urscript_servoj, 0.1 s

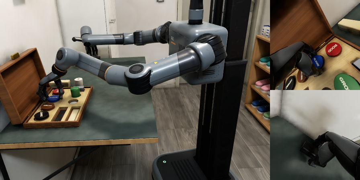R joints 30 71 -22 74 37 -102 101, 522 -662 835, 0 0 -100, -27 -96 0, 54, tips 17 12 124, 27 82 125, 6 82 125, -16 82 121. L joints 72 22 -60 69 47 -67 45, 722 -44 839, 0 0 -100, -96 28 0, 53, tips 17 -12 124, 27 -82 125, 6 -81 125, -15 -76 121. Torso joints 504. Base. Camera 535 991 1296, -18 -89 -41, -98 21 -4
servoj([0.5262, 1.2346, -0.3797, 1.2895, 0.6500, -1.7837, 1.7571]) # right
rq_move(112) # right
set_thumb([0.017, 0.012, 0.124]) # right
set_index([0.027, 0.082, 0.125]) # right
set_middle([0.006, 0.082, 0.125]) # right
set_ring([-0.016, 0.082, 0.121]) # right
servoj([1.2635, 0.3859, -1.0437, 1.2095, 0.8159, -1.1653, 0.7798]) # left
rq_move(115) # left
set_thumb([0.017, -0.012, 0.124]) # left
set_index([0.027, -0.082, 0.125]) # left
set_middle([0.006, -0.081, 0.125]) # left
set_ring([-0.015, -0.076, 0.121]) # left
set_torso([0.504])
set_base([0.000, 0.000, 0.0000])

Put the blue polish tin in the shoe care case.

servoj([0.5256, 1.2349, -0.3792, 1.2906, 0.6501, -1.7841, 1.7574]) # right
set_index([0.027, 0.081, 0.125]) # right
set_middle([0.006, 0.081, 0.124]) # right
servoj([1.2744, 0.3922, -1.0327, 1.2167, 0.8259, -1.1816, 0.7742]) # left
rq_move(96) # left
set_thumb([0.017, -0.007, 0.124]) # left
set_index([0.027, -0.086, 0.125]) # left
set_middle([0.006, -0.085, 0.125]) # left
set_ring([-0.015, -0.081, 0.121]) # left
set_base([0.000, 0.000, -0.0001])
